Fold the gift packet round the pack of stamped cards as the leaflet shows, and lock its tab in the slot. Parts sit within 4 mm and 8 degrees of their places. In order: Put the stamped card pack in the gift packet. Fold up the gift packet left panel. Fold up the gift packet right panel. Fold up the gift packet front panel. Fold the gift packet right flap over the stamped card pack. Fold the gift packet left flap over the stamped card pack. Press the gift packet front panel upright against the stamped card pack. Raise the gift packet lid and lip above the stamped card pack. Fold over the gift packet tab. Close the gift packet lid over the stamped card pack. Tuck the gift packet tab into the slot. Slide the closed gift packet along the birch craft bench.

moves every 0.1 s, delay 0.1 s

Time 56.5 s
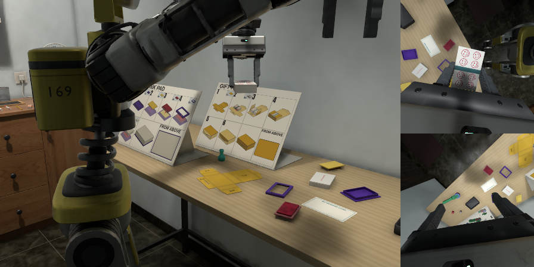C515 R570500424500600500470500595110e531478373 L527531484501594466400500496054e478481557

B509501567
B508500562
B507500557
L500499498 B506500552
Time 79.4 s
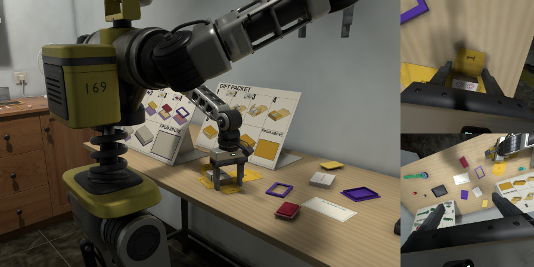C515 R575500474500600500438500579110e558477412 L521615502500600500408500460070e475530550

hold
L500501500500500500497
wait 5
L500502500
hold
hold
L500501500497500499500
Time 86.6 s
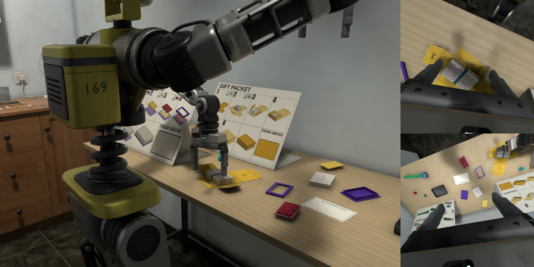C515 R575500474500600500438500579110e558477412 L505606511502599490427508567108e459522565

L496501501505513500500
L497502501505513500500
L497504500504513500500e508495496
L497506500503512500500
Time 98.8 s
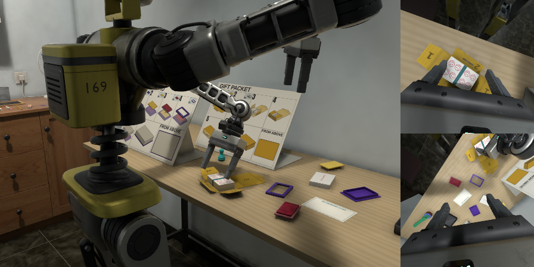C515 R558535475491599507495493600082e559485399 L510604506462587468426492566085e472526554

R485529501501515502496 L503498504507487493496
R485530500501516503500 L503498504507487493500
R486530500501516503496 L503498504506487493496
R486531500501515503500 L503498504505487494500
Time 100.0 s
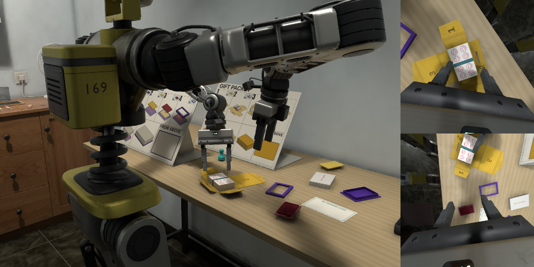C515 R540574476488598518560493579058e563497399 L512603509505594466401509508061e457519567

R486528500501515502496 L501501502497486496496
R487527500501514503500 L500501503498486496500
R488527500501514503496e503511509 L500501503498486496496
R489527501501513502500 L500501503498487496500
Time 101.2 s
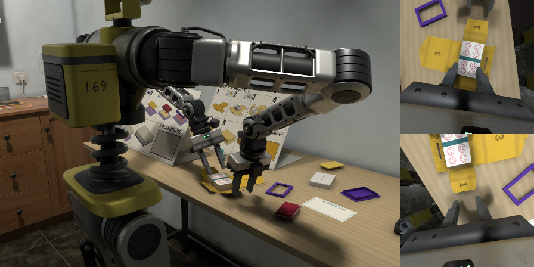C515 R528609478487595528591500542034e565519409 L512605512536587466412520457037e443525572

R499505501501501500496 L500501500499498500496
hold
R500500500500500500496 L500500500500500500496
hold
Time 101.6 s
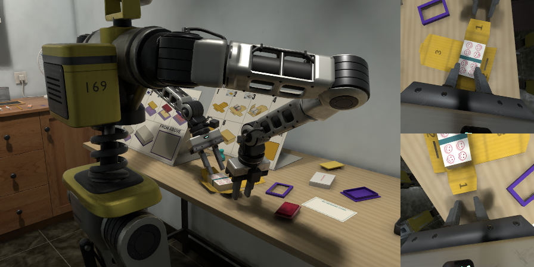C515 R527611478488595528591500541026e565520409 L512605512537586466413520455029e442525572

R500500500500500500496 L500500500500500500496
L500501500
R500500500500500500496 L500502500500500500496
Le503498500
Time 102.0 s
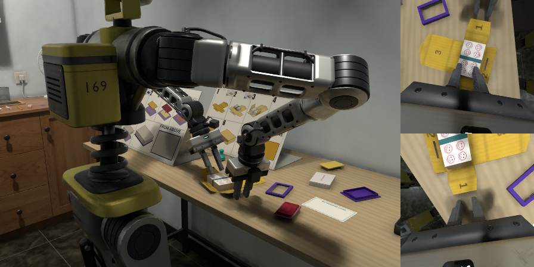C515 R527611478488595528591500541018e565520409 L512606512537586466413520455021e442526572

L500501500500500500496
L500501499
L500502499500500500496
hold
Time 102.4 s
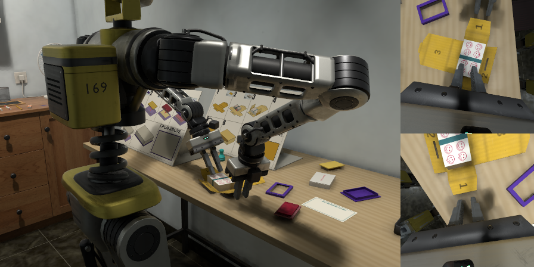C515 R527611478488595528591499541018e565520409 L512606512537586466413520455013e443525572

R500500500500500500503 L500502500500500500497
L500502500
L500502500500500500497
R500500500500500500496 L500500500
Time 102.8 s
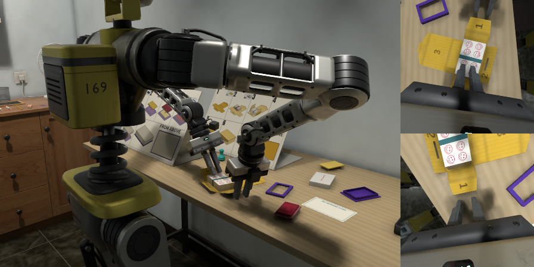C515 R527611478488595528591499541021e565520409 L512607512537586466413520455005e443525572

L500499500500500500497
hold
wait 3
R500500500500500500503 L500501500
L500502500
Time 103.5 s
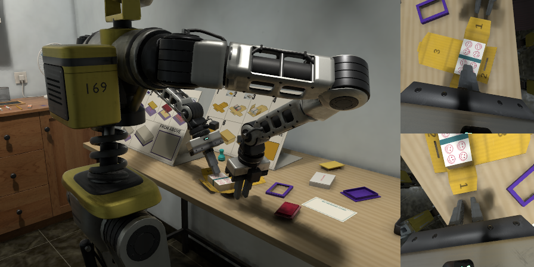C515 R527611478488595528591499541017e565520409 L512607512537586466413520455000e443526572

L500503500
R500500500500500500496 L500503500
hold
hold
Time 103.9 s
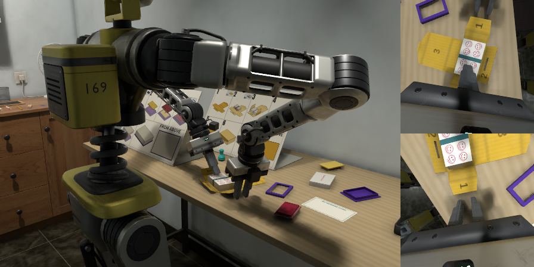C515 R527610478488595528591499541016e565520409 L512607512537586466413520455000e443526572

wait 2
R499502501
R498503503
R498503505
R498502505
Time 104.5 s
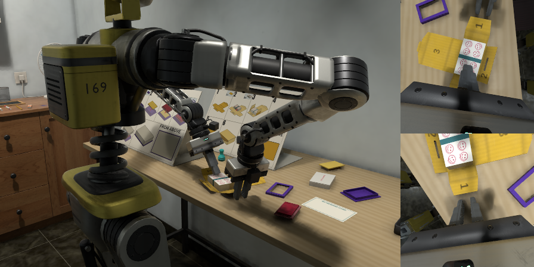C515 R527611479488595528591499541016e565521411 L512607512537586466413520455000e443526572

R498501505
R498499506500501501500
R498496507501501501500
R497494507503500502500
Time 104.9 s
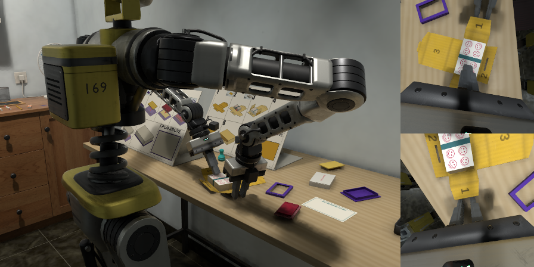C515 R526611481487595529591500541016e565522413 L512607512537586466413520455000e443526572

R497493507505500502500
R496493508506500503500
R496493508506500503500
R496493508507500503500
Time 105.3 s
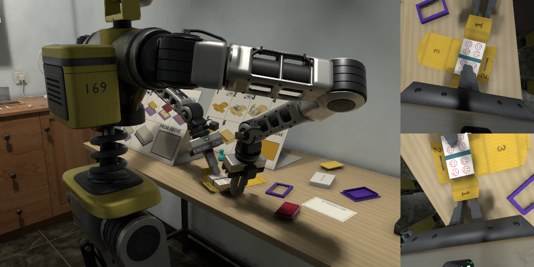C515 R524608484484592535591500541016e565522410 L512607512537586466413520455000e443526572

R496494508507500503500
R496495508506500503500
R497497509505499502500
R497498510504500502500
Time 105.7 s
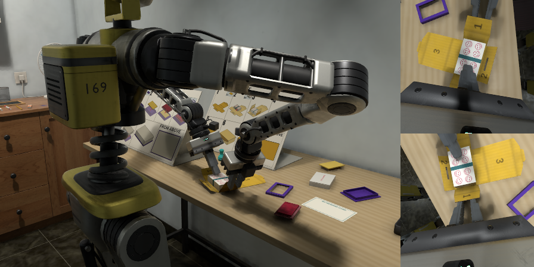C515 R523606488481588543591500541016e564523408 L512607512537586466413520455000e443526572

R496499510504500502500
R496499509504500502500
R497500508503500501500
R497500508503500501500
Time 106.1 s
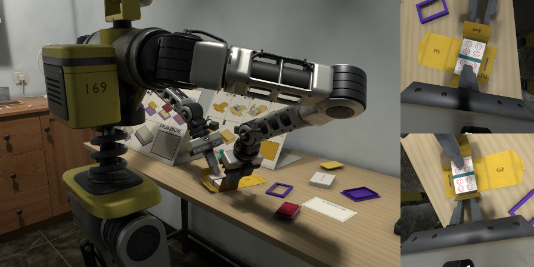C515 R521605491478585548591500541016e564525409 L512607512537586466413520455000e443526572

R497500507502500501500e500501504
R498500505502500501500
R499500503
hold
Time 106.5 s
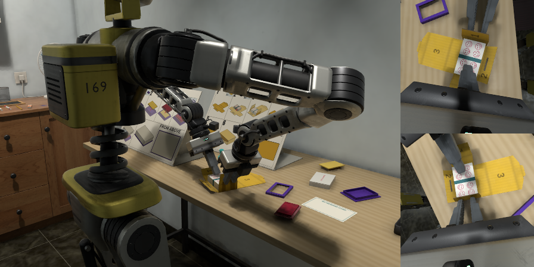C515 R520605494477583551591500541016e564526410 L512607512537586466413520455000e443526571

hold
hold
hold
hold
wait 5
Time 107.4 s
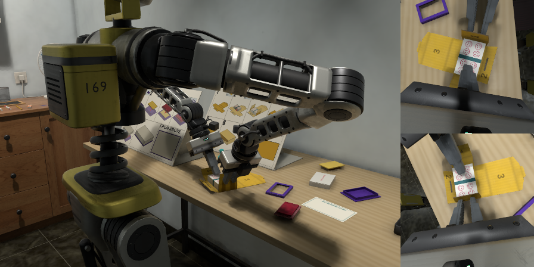C515 R520605494477583551591500541016e564526410 L512607512537586466413520455000e443526571

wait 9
L500501501500501503516
L500498502500502505500
L498498506501502507500
L497496510502502507500
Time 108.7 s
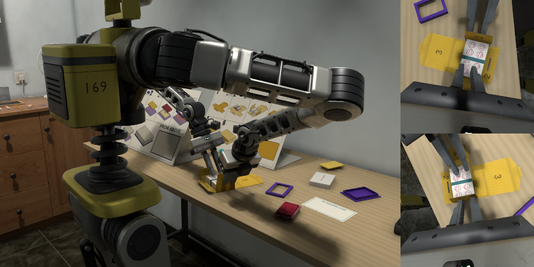C515 R520605494477583551591500541016e564526410 L512607513532588465411516457016e445523571

L494496514503502507500
L493497518503501507500
L492499521503501507500
L491499522503501507500
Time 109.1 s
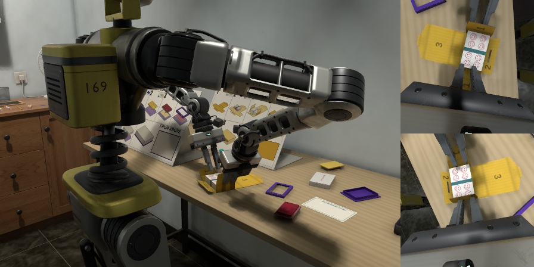C515 R520605494477583551591500541016e564526410 L510605519522592468409508459016e445519572

L491500522504501508500
L491501522504501508500
L491503520503500505500
L492506519503500503500
